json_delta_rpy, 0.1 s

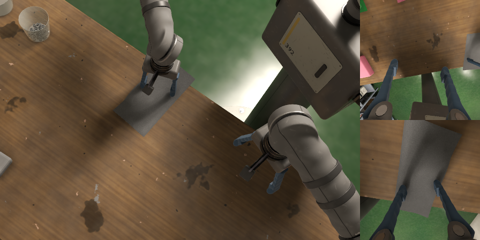R 413 -211 19, 0 0 -100, 69 -72 0, 80. L 379 170 258, 0 0 -100, 3 -100 0, 124. Camera 775 247 1261, -27 -25 -93, -85 52 11

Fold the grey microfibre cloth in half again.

{}
